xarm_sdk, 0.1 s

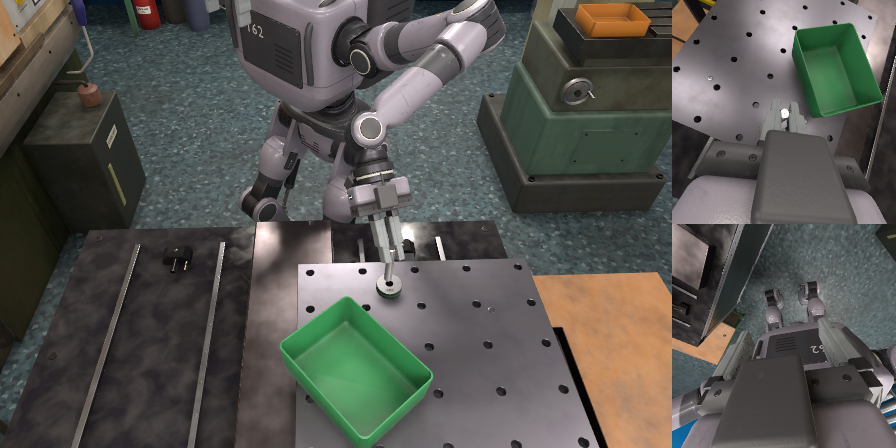R 277 35 320, 0 0 -100, 0 -100 0, 94. L 429 612 130, 35 62 -71, 87 -49 0, 13. Camera 899 914 769, -51 -47 -72, -68 73 1
right.set_servo_cartesian([276.8, 35.0, 320.3, -180.0, 0.0, 0.0])
right.set_gripper_position(850)
left.set_servo_cartesian([429.3, 612.3, 129.6, 180.0, -45.0, 60.6])
left.set_gripper_position(114)

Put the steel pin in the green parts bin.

right.set_servo_cartesian([277.0, 34.9, 320.3, -180.0, 0.0, 0.0])
left.set_servo_cartesian([473.1, 629.3, 147.6, 180.0, -45.0, 55.1])
left.set_gripper_position(0)
